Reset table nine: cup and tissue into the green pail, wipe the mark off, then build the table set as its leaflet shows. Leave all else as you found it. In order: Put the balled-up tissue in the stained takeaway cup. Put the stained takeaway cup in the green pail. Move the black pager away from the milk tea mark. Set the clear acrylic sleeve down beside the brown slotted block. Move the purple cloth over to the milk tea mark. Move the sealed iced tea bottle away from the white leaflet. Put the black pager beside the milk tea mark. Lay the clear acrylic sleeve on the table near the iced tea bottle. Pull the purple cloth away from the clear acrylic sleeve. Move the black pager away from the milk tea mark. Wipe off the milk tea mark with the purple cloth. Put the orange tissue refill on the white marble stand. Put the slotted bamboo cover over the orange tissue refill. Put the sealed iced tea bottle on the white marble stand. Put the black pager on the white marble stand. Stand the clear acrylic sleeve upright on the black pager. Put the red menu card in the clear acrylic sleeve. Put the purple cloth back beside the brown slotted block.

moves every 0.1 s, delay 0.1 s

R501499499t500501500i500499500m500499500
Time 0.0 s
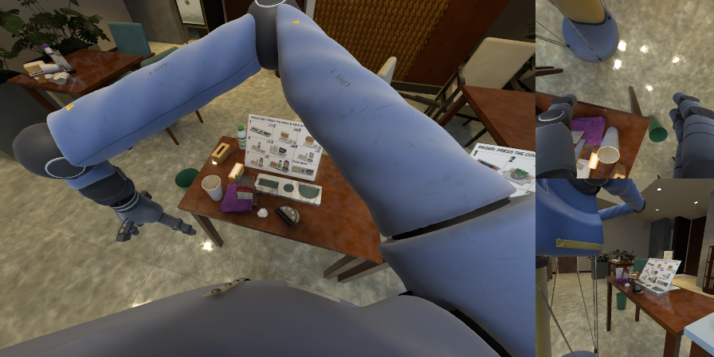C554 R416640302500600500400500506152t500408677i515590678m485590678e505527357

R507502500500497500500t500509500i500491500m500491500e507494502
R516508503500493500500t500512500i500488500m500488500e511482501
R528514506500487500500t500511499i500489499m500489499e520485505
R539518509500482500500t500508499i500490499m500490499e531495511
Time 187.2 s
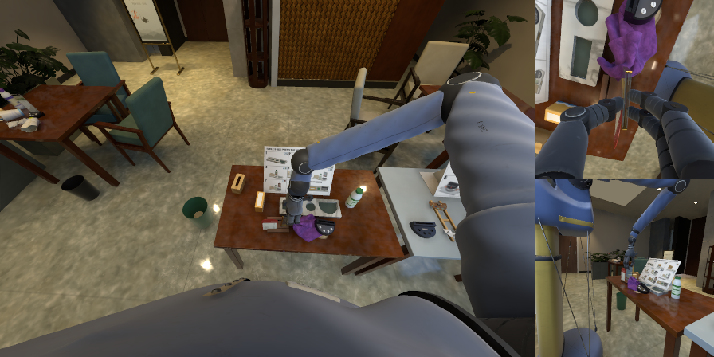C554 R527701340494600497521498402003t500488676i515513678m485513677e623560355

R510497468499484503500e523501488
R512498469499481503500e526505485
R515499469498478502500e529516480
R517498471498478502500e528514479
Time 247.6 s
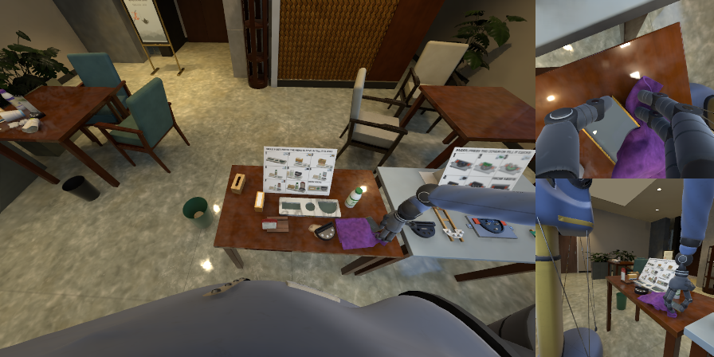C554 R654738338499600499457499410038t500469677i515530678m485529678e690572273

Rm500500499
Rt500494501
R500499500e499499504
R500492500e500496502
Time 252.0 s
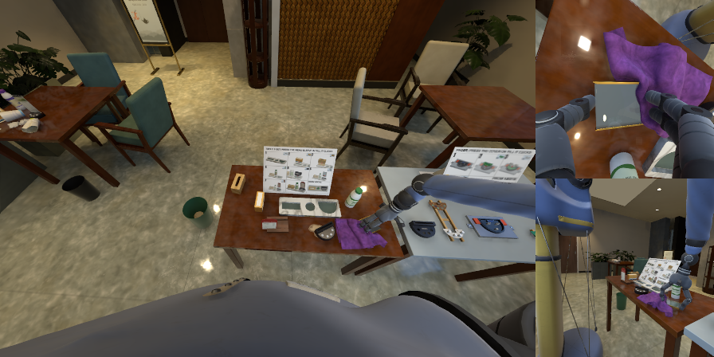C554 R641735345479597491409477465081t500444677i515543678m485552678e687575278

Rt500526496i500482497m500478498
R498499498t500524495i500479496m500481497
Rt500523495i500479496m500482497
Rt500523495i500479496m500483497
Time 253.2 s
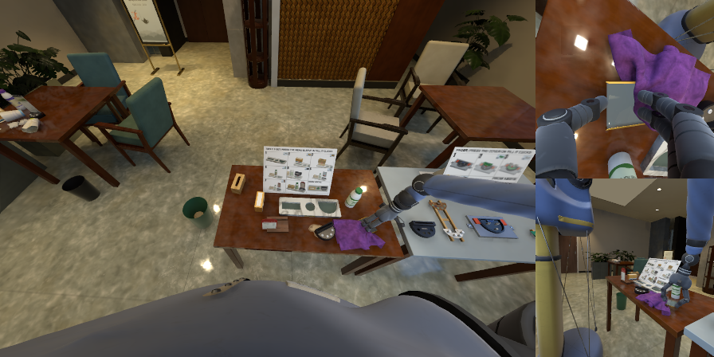C554 R640735345477597491410475465049t500461676i515531677m485534678e687576278

Rm500502501
Rt500501500i500504501
hold
Rm500502500
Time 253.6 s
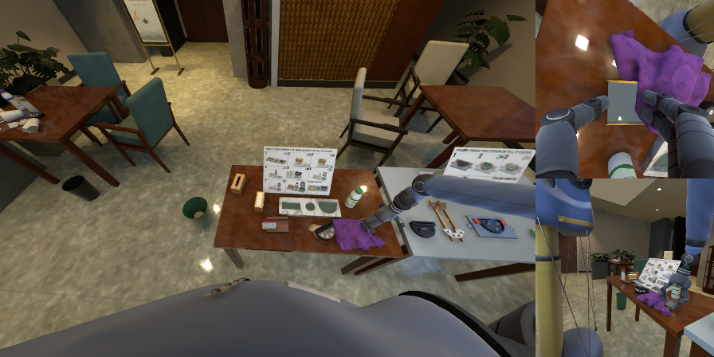C554 R640735345477597491410475465050t500464677i515537678m485535678e687576278

R498500498500499501500t500509500i500492500m500492500
R496500498499499503500t500513500i500487500m500488500
R495500497498500505500t500513500i500487500m500488500e497502507
R495500497497500506500t500512499i500487499m500487499
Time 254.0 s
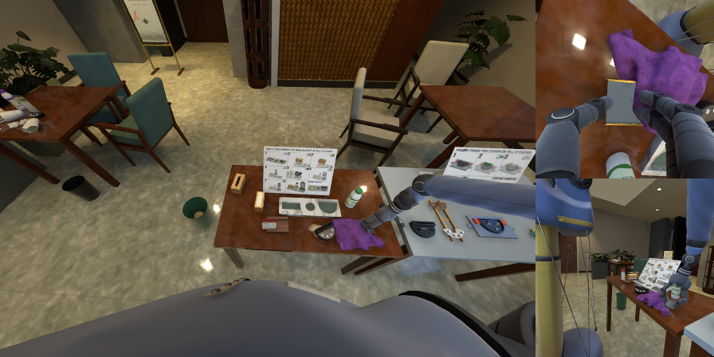C554 R640735345475596490410473465039t500470677i515532679m485531678e687576278

R494501496497500507500t500505499i500497499m500496499
R494501497497500508500t500512496i500491497m500491497
R494501497496500510500t500519492i500486495m500486495
R495501497495500513500t500523490i500481494m500482494
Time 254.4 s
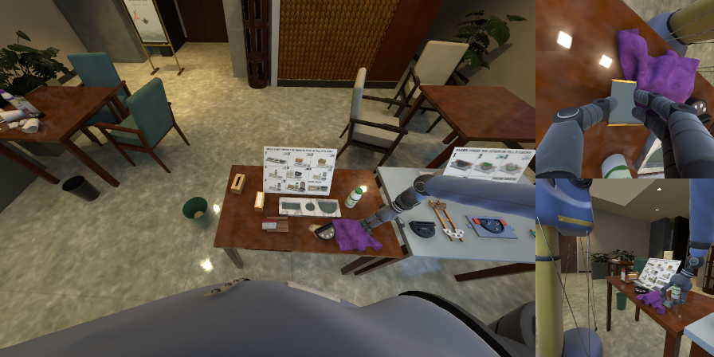C554 R638735344465593486413463466023t500478676i515523678m485523678e687577280

R496500497496500511500
Rt500507497i500494498m500494498
Rt500500501i500501500m500501501
Rt500494503i500505502m500506502
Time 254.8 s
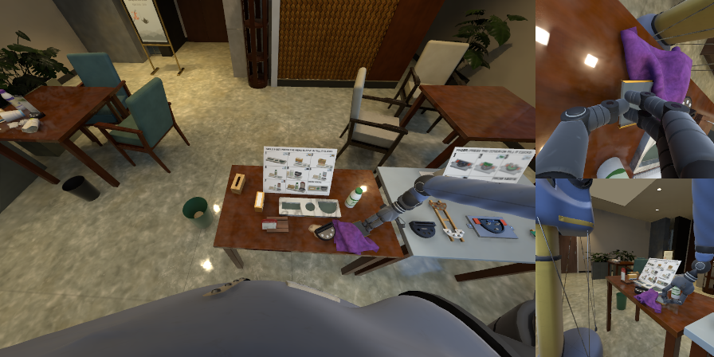C554 R636736343453586481420449469000t500496669i515509673m485508673e685580282

Rt500485508i500508505m500508505
Rt500484507
Rt500486506
Rt500490504
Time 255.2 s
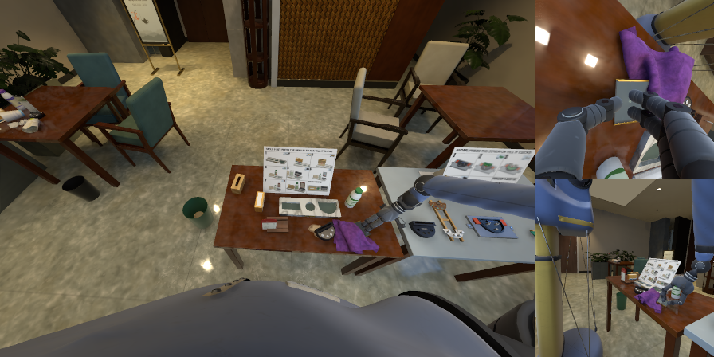C554 R636736343453586482420449469011t500482676i515516678m485516678e685580282

Rt500494502
Rt500499500
Rt500501500
Rt500502499
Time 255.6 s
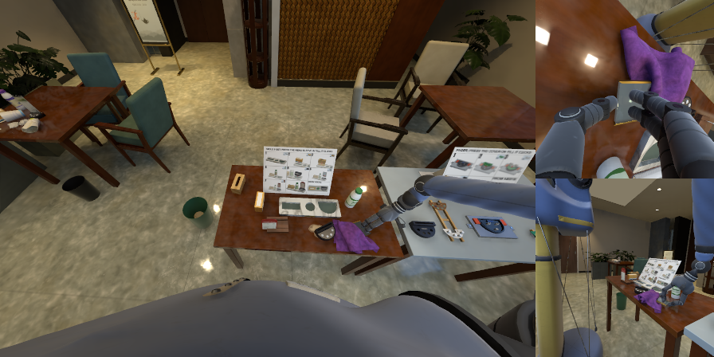C554 R636736343453586482420449469017t500477679i515517678m485517678e685580282

Rt500503499
Rt500504499
Rt500504499
R499494499t500496499i500508500m500507500
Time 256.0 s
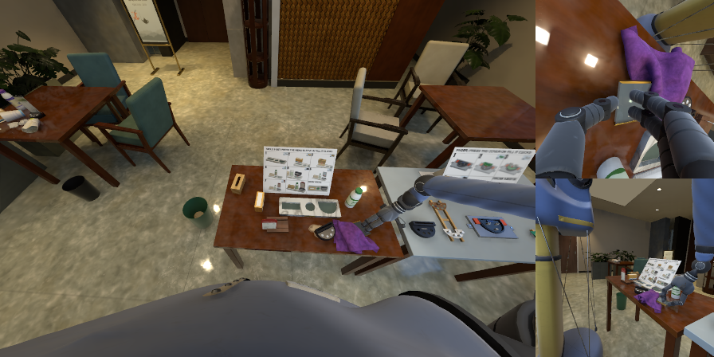C554 R636736343453586482420449469016t500479678i515517678m485517678e685580282

R499484500t500485498i500518499m500516500
R497478499t500481498i500520499m500518500
R494479498501500497500t500488500i500513500
R490484497502501493500i500505500
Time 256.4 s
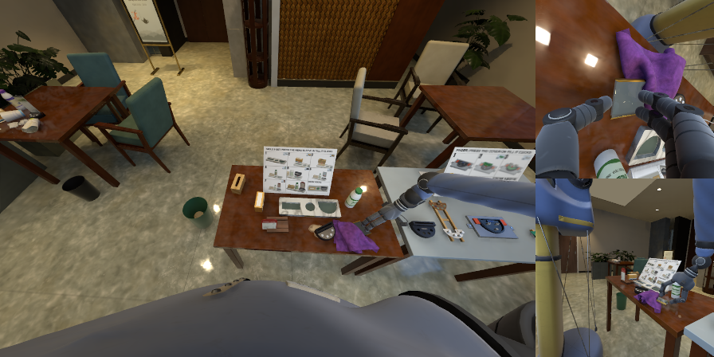C554 R636730343454587482419450469046t500465676i515534678m485532678e686577280

R483488497503501489500m500502500
R479492495505502485500i500499500
R477493494506502483500
R476493494506502483500e499496505
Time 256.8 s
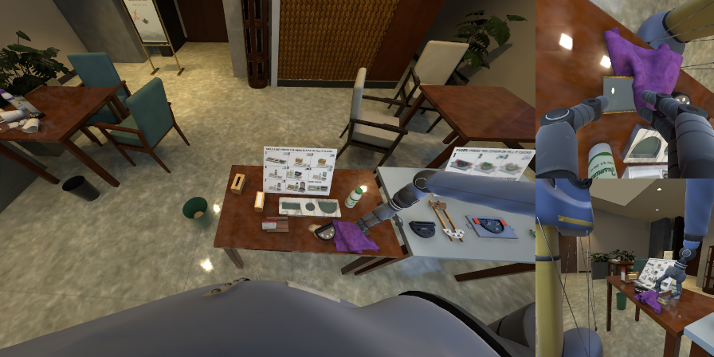C554 R629726342471595489411468468050t500463677i515536678m485535678e689573276

R476493495505502484500
R479494496505502485500
R484498496505502487500
R489502497503501491500
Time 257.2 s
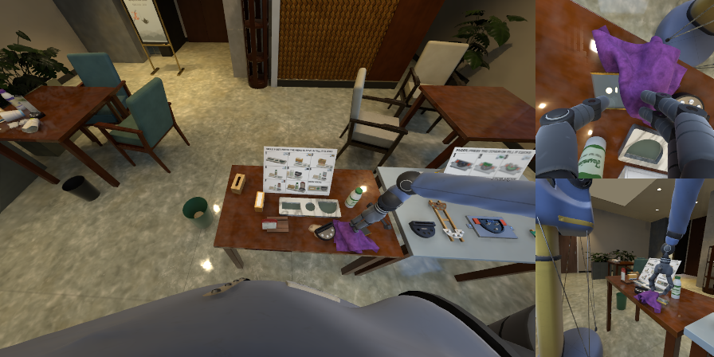C554 R622724340491600496405490469050t500463677i515535678m485535678e688573279

R493507497501500496500
R496511498
R498513499
R498513499
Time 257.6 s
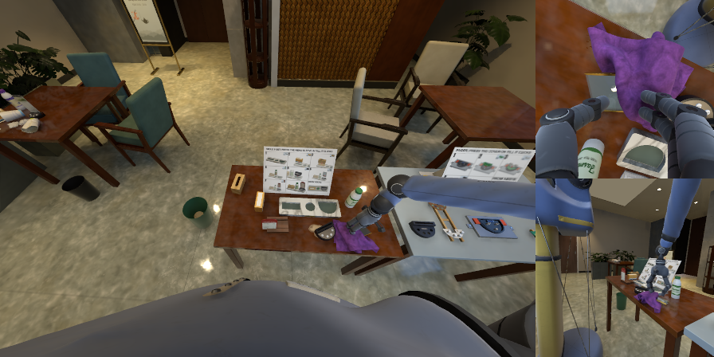C554 R619728340499600499405499470050t500463677i515535678m485535678e686576283

R498513499
R499511499
Ri500501501m500501500
hold
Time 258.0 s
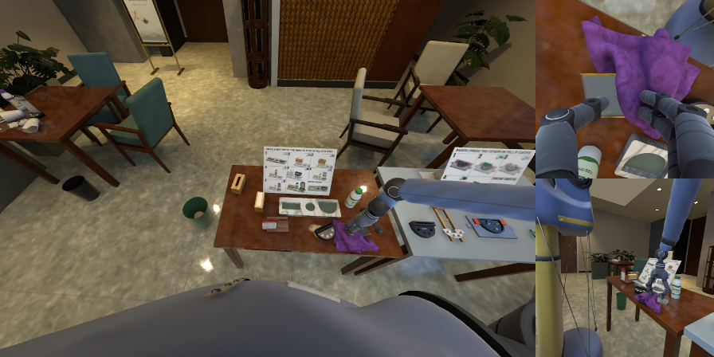C554 R618733340498600499405498470049t500463677i515534677m485534678e684578285

hold
Rt500504500i500498501m500498501
R500501500t500506500i500496501m500496501
hold
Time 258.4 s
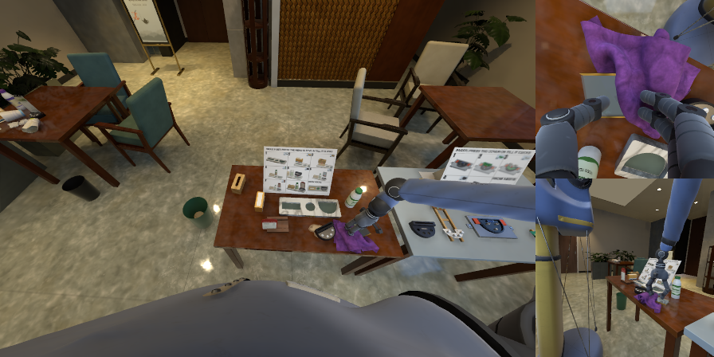C554 R619733340498600499405497470048t500463677i515534677m485534677e685578285

Rt500506499i500496500m500496500
R500501499t500506500i500495500m500495500
Rt500505500m500495500
Rt500505500i500496500m500495500
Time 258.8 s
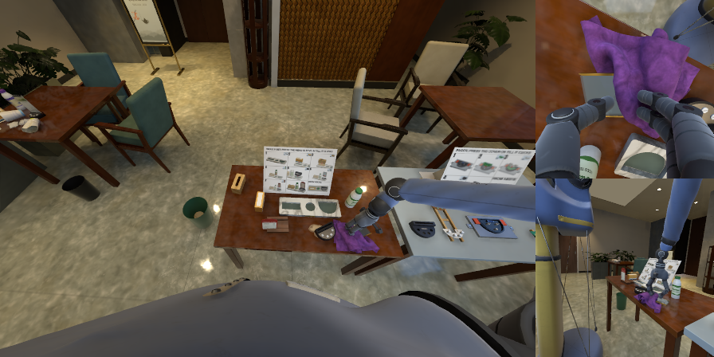C554 R618732340498600499405498470035t500472677i515529678m485531678e685578285

Rt500505500i500496501m500495500
Rt500505500m500495500
Rt500505500i500496500m500495500
R500501499t500505500i500495500m500495500
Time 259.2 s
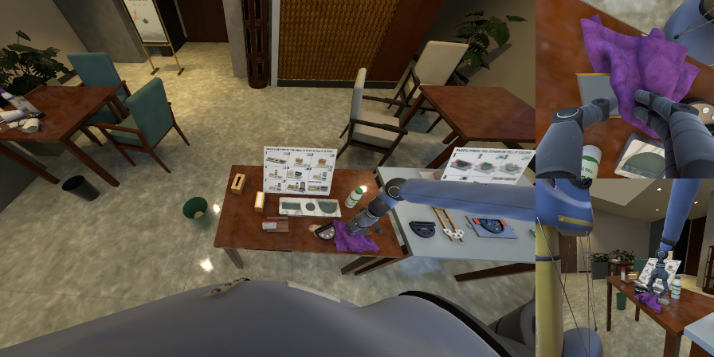C554 R618732340498600499405498470027t500477677i515525678m485527678e685578285

Rt500505500i500495500m500495500
Rt500505500
Rt500505500i500496500m500496500
Rt500505500i500496500m500495500
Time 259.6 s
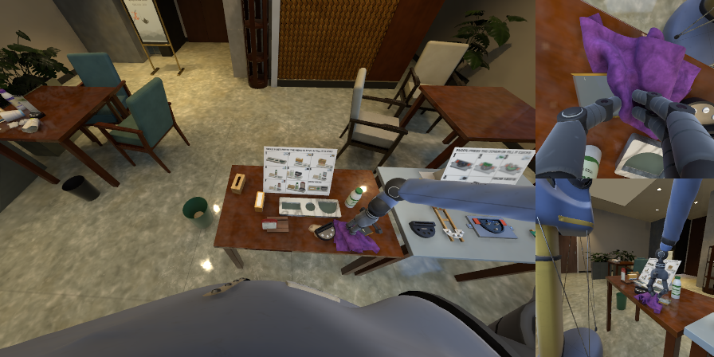C554 R618733340498600499405498470016t500484677i515521678m485523678e685578285

Rt500505500i500496500
Rt500505500i500496500m500495500
Rt500506500i500496501m500495500
Rt500506499i500496500m500499499
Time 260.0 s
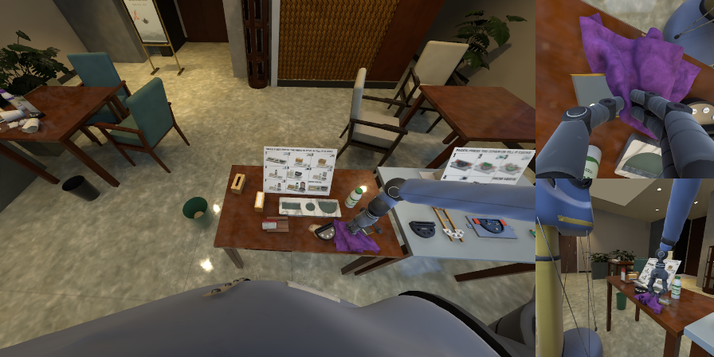C554 R618733340498600499405498470009t500488677i515517678m485521679e685578285

Rt500507499i500495500
Ri500494499
Rm500500501
Rt500504498i500497499m500498500
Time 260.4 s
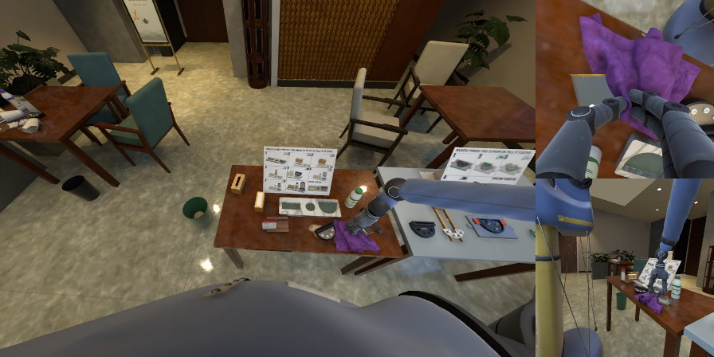C554 R619733340498600499405498470004t500492678i515515679m485522678e685578285

Rt500512494i500491497m500491498
Rt500521489i500484493m500485495
R501498499t500524486i500481491m500482493
R504495500t500522487i500481492
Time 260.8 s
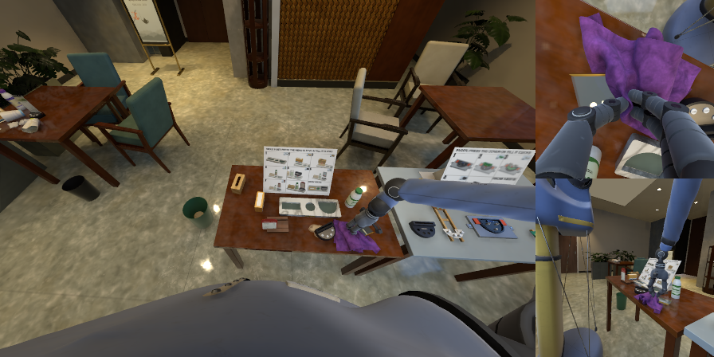C554 R618733340498600499405498470000t500495676i515514678m485519678e685578285

R506492501e502494498
R508490502t500521488e503491498
R509489502e503493496
R509490502
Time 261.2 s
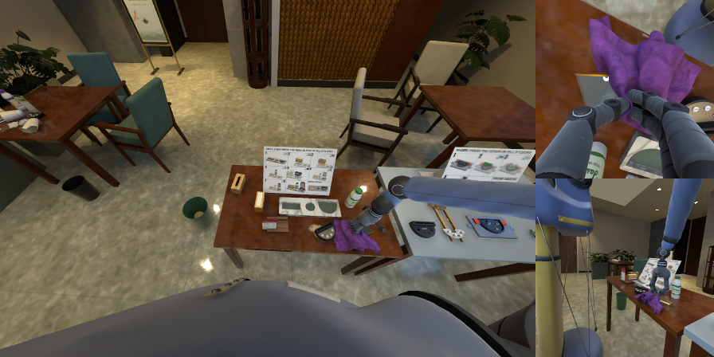C554 R622729341499600499405498470000t500496676i515514678m485517677e685575284

R509489503
R509489503
R509490502
R509490502
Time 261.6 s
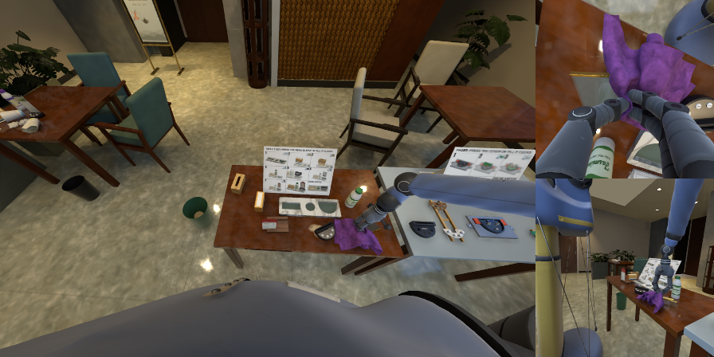C554 R626726342499600499405499470000t500496676i515514678m485517677e687573281

R506492502
R502495501
hold
hold
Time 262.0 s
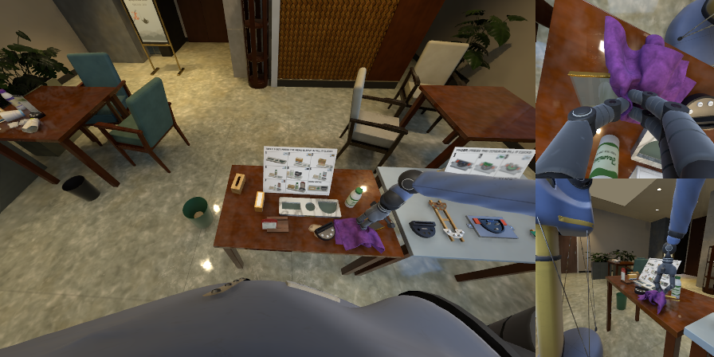C554 R628723343499600499405499470000t500496676i515514678m485517676e688571279

hold
hold
hold
hold
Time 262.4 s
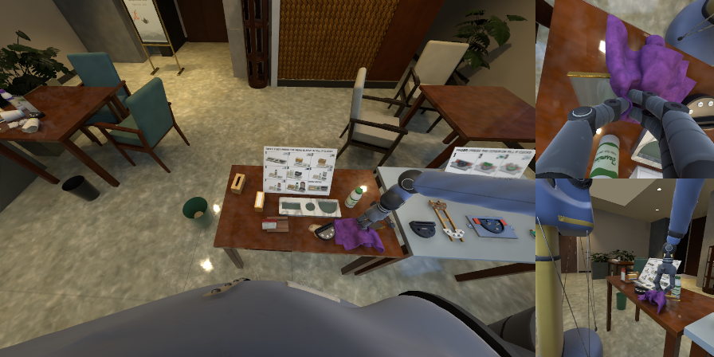C554 R628723343499600499405499470000t500496676i515514678m485517676e688571279

hold
hold
R501493499
R503488498
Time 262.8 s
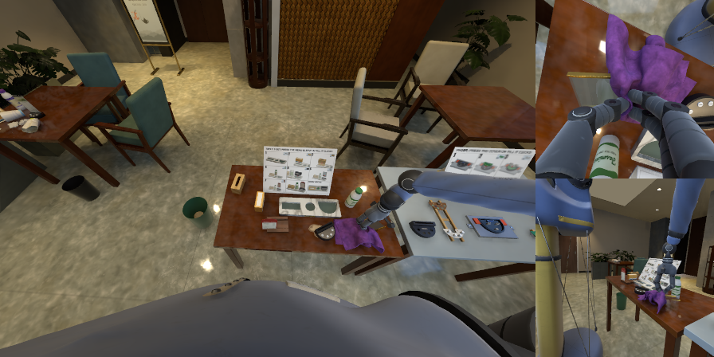C554 R628723343499600499405499470000t500496676i515514678m485517676e688571279

R503487498
R503487498
R504487498
R504487499
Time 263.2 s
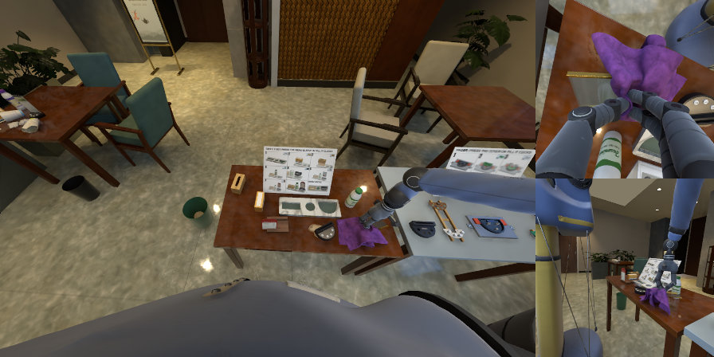C554 R630718342499600499405499470000t500496676i515514678m485517676e689569276

R503487499
R503487499
R503487498
R503488498
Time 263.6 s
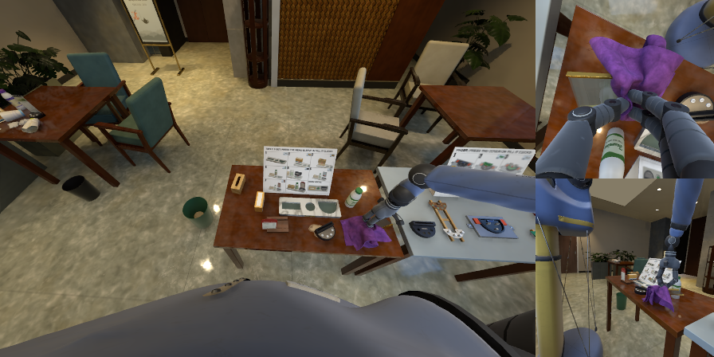C554 R632714342499600499405499470000t500496676i515514678m485517676e691567273

R501492499
hold
hold
hold
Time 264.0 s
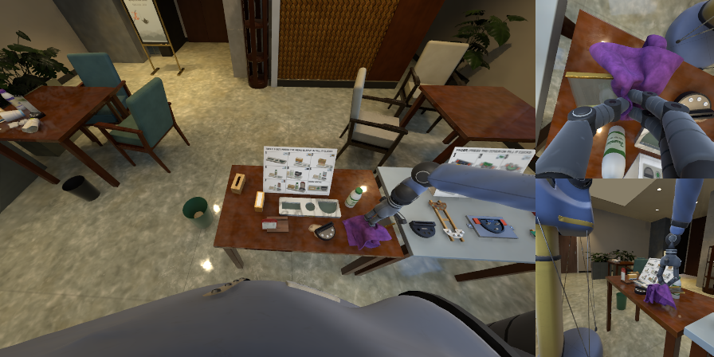C554 R633711342499600499405499470000t500496676i515514678m485517676e691566272

hold
hold
hold
hold
